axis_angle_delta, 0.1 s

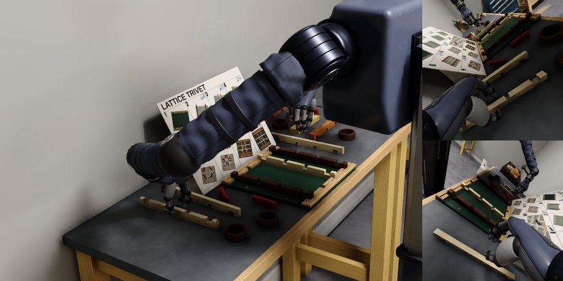R 512 -362 82, 0 0 -100, -14 99 0, 23, tips 15 28 125, 23 65 126, 7 66 125, -10 40 66, -21 39 59. L 525 218 27, 0 0 -100, -16 99 0, 26, tips 15 -27 124, 24 -68 125, 6 -67 125, -10 -40 66, -21 -39 60. Base. Camera -624 1194 866, 66 -64 -39, -72 -70 -6

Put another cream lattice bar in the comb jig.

right position: 0.8 -1.5 0.1; rotation: 0.01 0.02 1.00 0.5; thumb: 0.0 0.0 0.0; index: 0.0 0.0 0.0; middle: 0.0 0.0 0.0; ring: 0.0 0.0 0.0; little: 0.0 0.0 0.0
left position: 0.0 0.1 -0.2; rotation: 0.47 -0.75 0.47 0.1; gripper: 2.6; thumb: 0.0 0.0 0.0; index: 0.0 0.0 0.0; middle: 0.0 0.0 0.0; ring: 0.0 0.0 0.0; little: 0.0 0.0 0.0
